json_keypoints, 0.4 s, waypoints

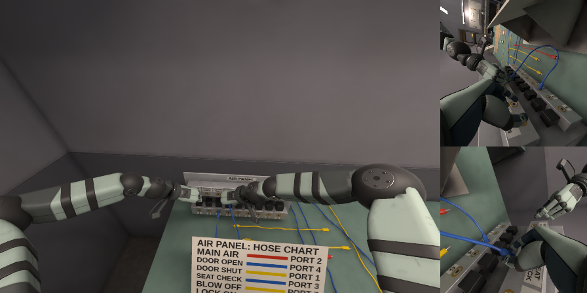R 531 14 1016, 44 -3 -90, -3 100 -5, 2, tips 12 28 105, 13 47 106, 6 38 54, -9 35 48. L 507 160 1052, 50 0 -86, -1 100 0, 16, tips 12 -19 104, 13 -60 106, 5 -36 62, -9 -34 55. Base. Camera 143 11 1593, 81 9 -58, 11 -99 0
{"right": {"points": [478.5, 17.0, 1123.9, 531.1, 2.7, 1016.4, 530.4, 24.7, 1015.4], "thumb": [12.4, 27.6, 104.8], "index": [13.4, 46.6, 106.1], "middle": [5.5, 37.8, 54.1], "ring": [-8.6, 35.4, 48.0]}, "left": {"points": [446.6, 159.6, 1155.9, 506.8, 177.8, 1052.0, 507.0, 141.5, 1052.1], "thumb": [12.0, -19.3, 104.2], "index": [12.9, -60.0, 105.6], "middle": [5.3, -36.4, 62.4], "ring": [-8.8, -33.7, 55.0]}, "base": [0.0, 0.0, 0.000]}

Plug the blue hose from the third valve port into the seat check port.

{"right": {"points": [480.6, 15.2, 1123.9, 533.3, 2.0, 1016.4, 532.7, 21.9, 1015.5], "thumb": [14.6, 36.7, 102.9], "index": [14.8, 36.9, 102.6], "middle": [5.5, 37.8, 53.3], "ring": [-8.6, 35.6, 47.7]}, "left": {"points": [447.4, 160.2, 1156.5, 506.6, 178.7, 1052.1, 506.8, 141.9, 1052.2], "thumb": [12.2, -20.0, 104.3], "index": [12.8, -59.6, 105.5], "middle": [5.2, -36.6, 62.3], "ring": [-8.8, -33.6, 54.6]}, "base": [0.1, -0.4, 0.000]}
